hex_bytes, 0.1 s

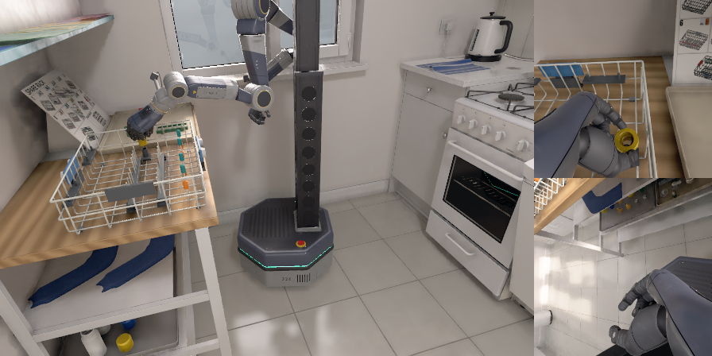R -38 500 1403, 58 22 -78, -68 67 -31, 12, tips 15 27 124, 15 66 125, 7 43 74, -10 41 66, -21 39 60. L -462 416 1061, -30 86 41, 81 0 59, 18, tips 15 -25 124, 15 -71 125, 6 -45 65, -10 -42 59, -22 -41 53. Base. Camera 1328, -3 50 87, 100 6 0

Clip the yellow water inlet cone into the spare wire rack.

800800800800800800DED8008008008008008008008008008008008008008008007E17F981F800800800F78800800800800800800800800800800800800800800800800800800
